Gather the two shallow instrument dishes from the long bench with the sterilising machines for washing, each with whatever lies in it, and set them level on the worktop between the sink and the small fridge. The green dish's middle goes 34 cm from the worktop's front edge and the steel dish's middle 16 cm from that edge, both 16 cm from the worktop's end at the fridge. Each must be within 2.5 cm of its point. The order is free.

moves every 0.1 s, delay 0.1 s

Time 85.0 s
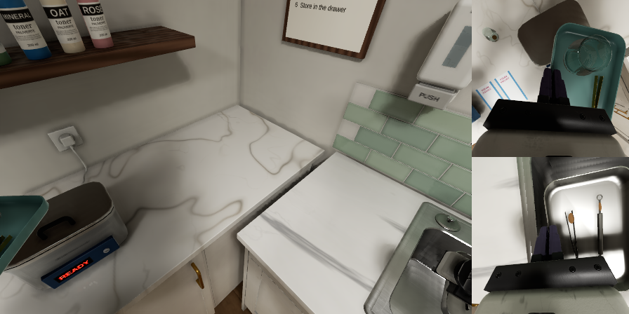C541 R628631302539581543574500432003e657576217 L383579290497578562600500505003e354581195

B501499419
B501499421
B502499426
B502499430
B501499435
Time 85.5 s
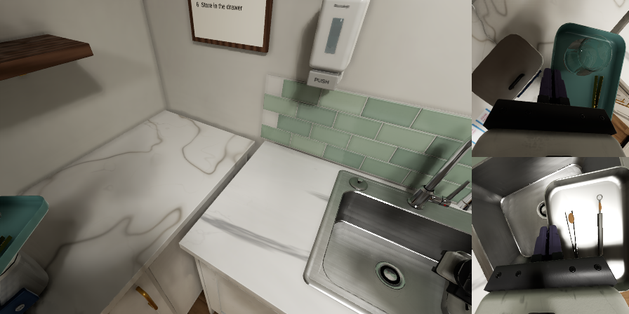C541 R628631302539581543574500432003e657576217 L383579290497578562600500505003e354581195

B501499441
B501499448
B501499454
R499499500500500499500 B501500461
B501500469
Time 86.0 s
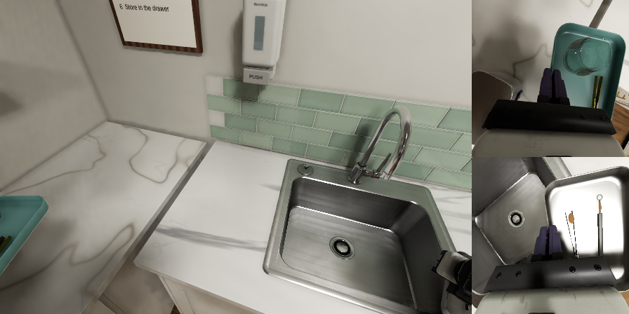C541 R628631302539581543574500432003e657576217 L383579290497578562600500504003e354582195

R499500500 B500500477
B500500485
B500500493
hold
hold
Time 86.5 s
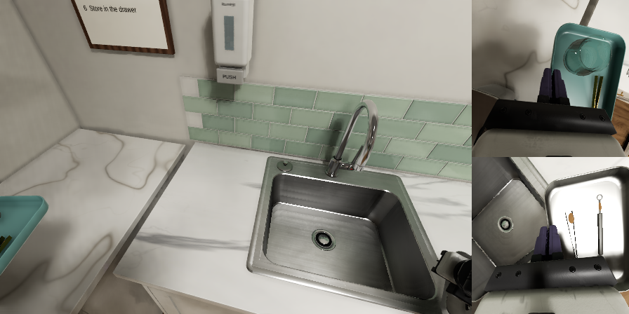C541 R628631302540581543574500432003e657576217 L383579289497578562600500504003e354582195

hold
L500500500
hold
hold
R509499502500504500500
R519498505500508500500
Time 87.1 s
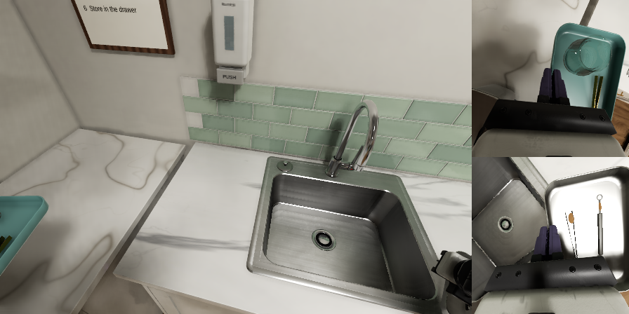C541 R628631302540581543573500432003e657577217 L383580289497578563600500504003e354582195

R530498508500513500500
R537497509500517499500
R542497508500519499500
R543498507500519500500
R544498506500519500500
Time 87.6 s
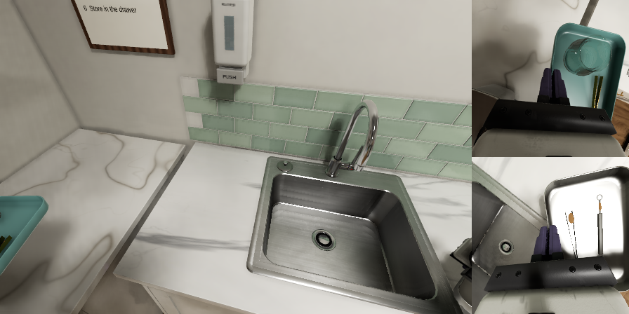C541 R646630306550581531553500415003e657577219 L383579290497578563600500504003e354582195

R544498505500520499500
R544498504499520499500
R544499502500519500500
R545499499500519500500
R546500496500519499500
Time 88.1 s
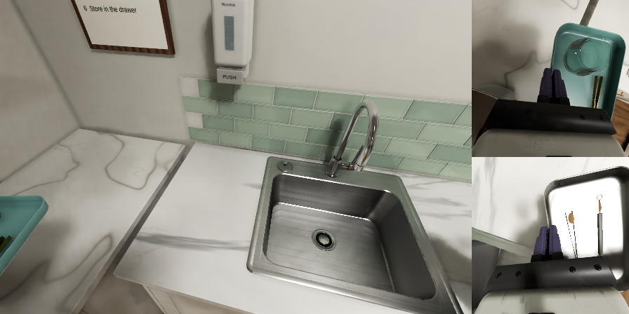C541 R669630308557581512520500402003e656580222 L383579290497578563600500504003e354582195

R546502493500519499500
R547505491500519499500
R547511491500519500500
R543518491499518500500
R528531494499512499500
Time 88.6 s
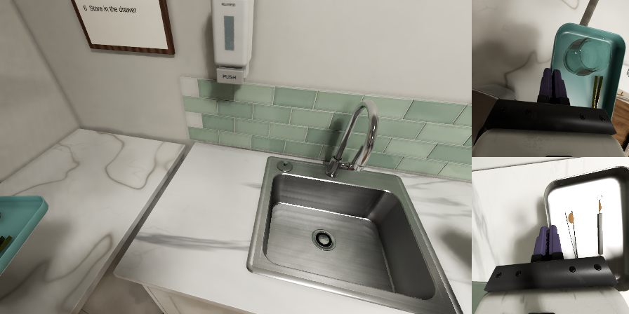C541 R693633304557582492486500401003e654584227 L383580289497578563600500504003e354582195

R513541497500505499500
R503539499
R500527500
R499513501
hold
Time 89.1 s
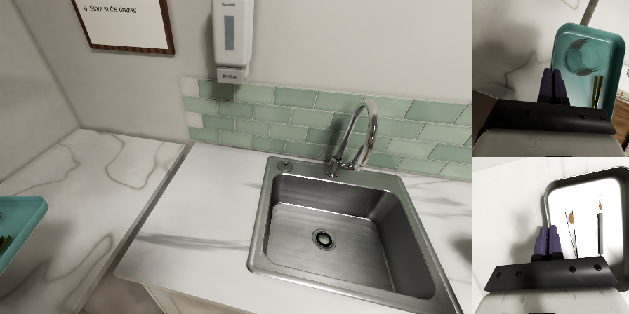C541 R699650303557581487478500402003e651592232 L383579289497578563600500504003e354582195

R500500500
hold
R500500500
R500502500
R500504500
R500506500
R500506500
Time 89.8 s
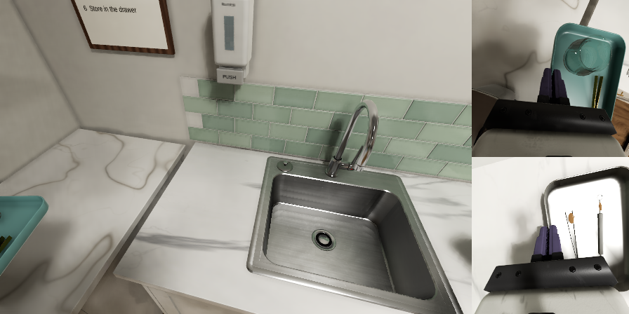C541 R699651303557581487478500402003e651593233 L383580290497578563600500504003e354582195

R500506501
R499506501
R499500500
hold
hold
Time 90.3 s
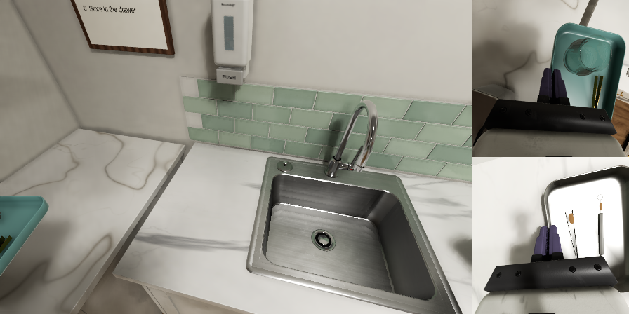C541 R699652303557581487478500402003e651593233 L383580290497578563600500504003e354582195

hold
hold
hold
R500500501500500500516
hold
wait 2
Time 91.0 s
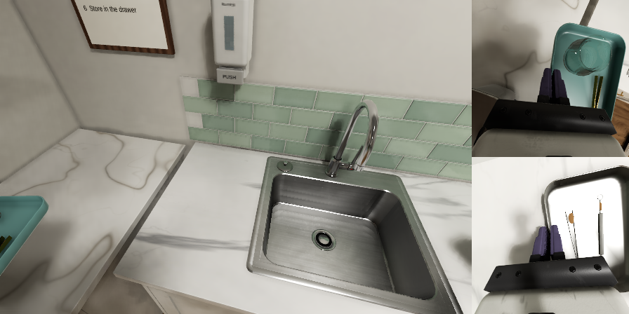C541 R699652303557581487478500402010e651593233 L383580290497578563600500504003e354582195

hold
hold
R499498500
R499490500
R499480500
R498469501
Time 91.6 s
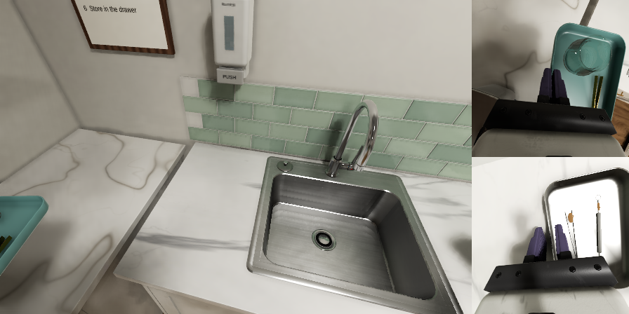C541 R698650303557581487478500402019e651593233 L383579290497578563600500504003e354582195

R497462500
R495457496500498500500
R497461489500495500500
R503478478500491500500
R508495472499488500500
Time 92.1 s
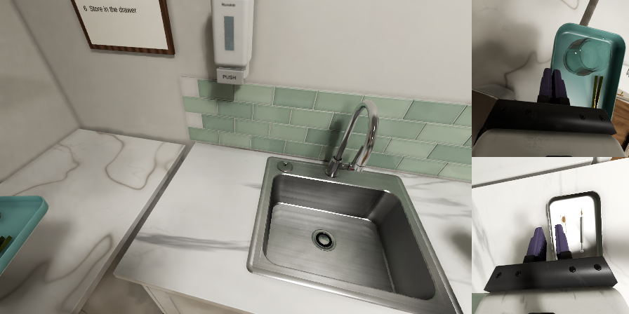C541 R697631300558581490483501401019e654584227 L383580290497578563600500504003e354582195

R509502474499489499500
R507501483500492500500
R504500492
R501500498500499500500
R500500500
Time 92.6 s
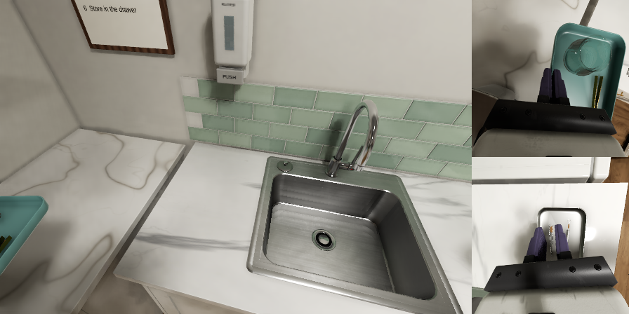C541 R700631291559581498497500400019e658573214 L383580290497578563600500504003e354582195

hold
hold
B500500497
B500500491
B500500485
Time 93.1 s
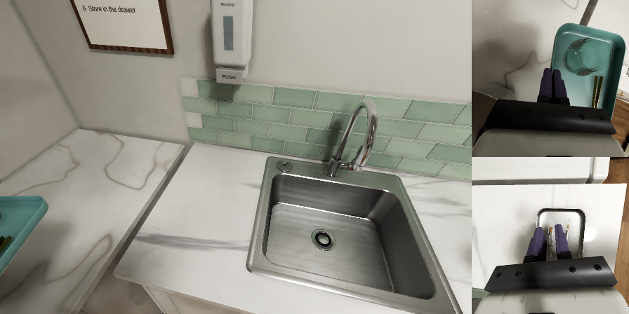C541 R700631291559580498497500400019e658573215 L383579290497578563600500504003e354582195

B501500479
R500500500 B501500474
B501500469
B500500464
B501499458
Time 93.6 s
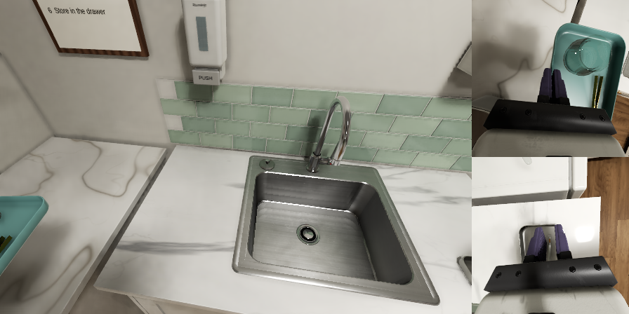C541 R700631291559580498497500400019e657573216 L383580290497578563600500504003e354582193

B501499453
B502500448
B501500443
B502500439
B502500435
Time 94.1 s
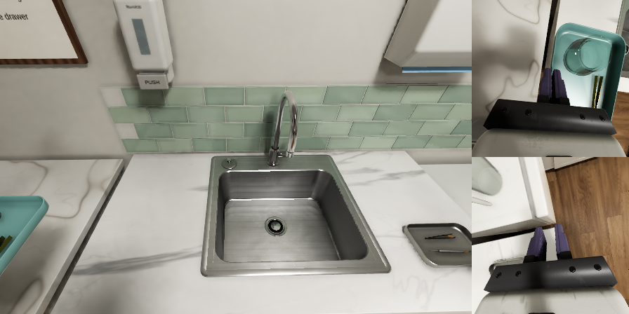C541 R700631291559581498497500400019e657573218 L383579290497578562600501504003e354582192

B502500431
B502500427
B502500425
B503500421
B503501419
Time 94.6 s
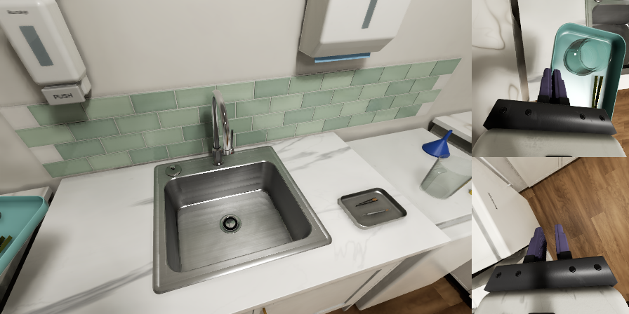C541 R700631291559580498497500400019e657573218 L383580290497578562600501504003e354582191

B503501416
B503501414
B503501412
B503502411
B503502410
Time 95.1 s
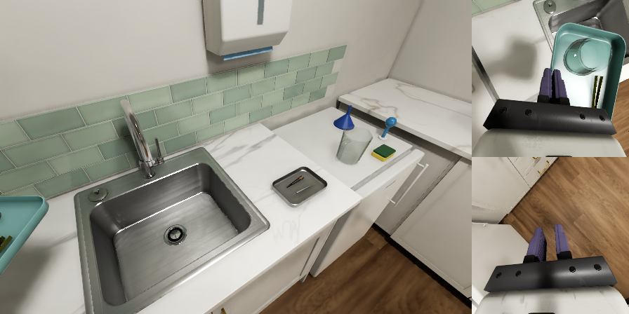C541 R700631291559580498497500400019e657573219 L383580290497578562600500504003e354582190

B503502410
B503502409
B503503410
B503503410
B502502411
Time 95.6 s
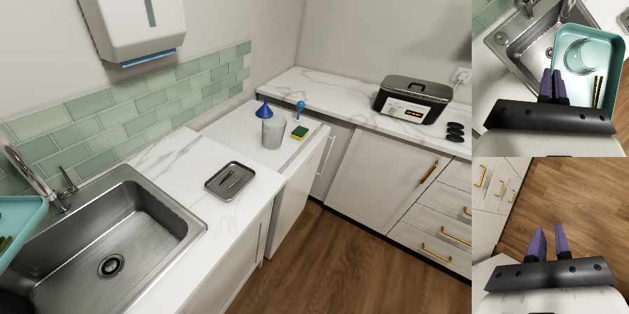C541 R700631291559580498497500400019e657573219 L383580290497578562600500505003e354582190

B502502411
B502503413
B502503415
B501503418
B501503420
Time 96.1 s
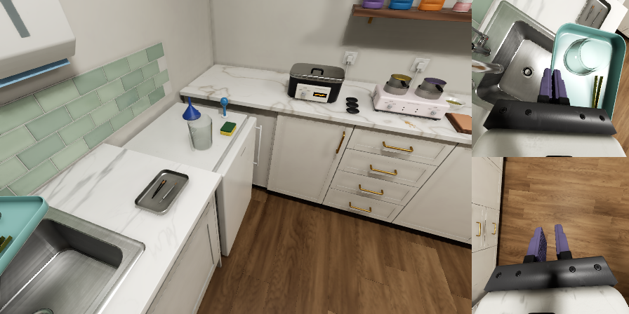C541 R700631291559581498497500400019e657573219 L383579290497578562600501505003e354582191

B501502424
L500499500501500500500 B501502427
B500502430
B500502433
B500502438
